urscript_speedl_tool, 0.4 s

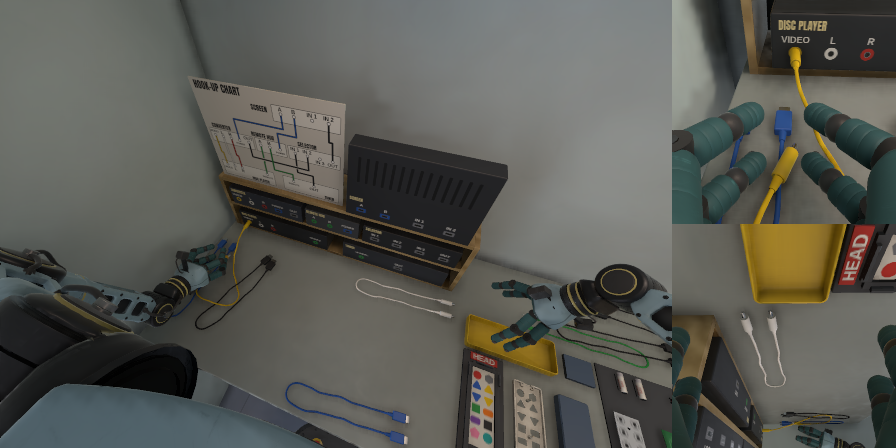R 375 598 254, -47 87 18, -36 0 -93, 112, tips 19 -66 131, 19 66 131, -19 66 131, -19 -66 131. L -352 673 468, 32 31 90, 94 0 -33, 23, tips 19 20 131, 19 -20 131, -19 -20 131, -19 20 131. Base. Head 26 49. Camera 1521, 0 75 66, 100 0 0

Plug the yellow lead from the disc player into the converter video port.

speedl(in_tool([0.000, 0.000, 0.000, 0.00, 0.00, 0.00]), a=5) # right
rq_move(0) # right
set_thumb([0.000, 0.000, 0.000]) # right
set_index([0.000, 0.000, 0.000]) # right
set_middle([0.000, 0.000, 0.000]) # right
set_ring([0.000, 0.000, 0.000]) # right
speedl(in_tool([-0.020, -0.002, 0.013, 0.00, 0.00, 0.00]), a=5) # left
rq_move(206) # left
set_thumb([0.000, 0.000, 0.000]) # left
set_index([0.000, 0.003, 0.000]) # left
set_middle([0.000, 0.003, 0.000]) # left
set_ring([0.000, -0.003, 0.000]) # left
set_base([0.000, 0.000, 0.000])
set_head([0.00, 0.00])
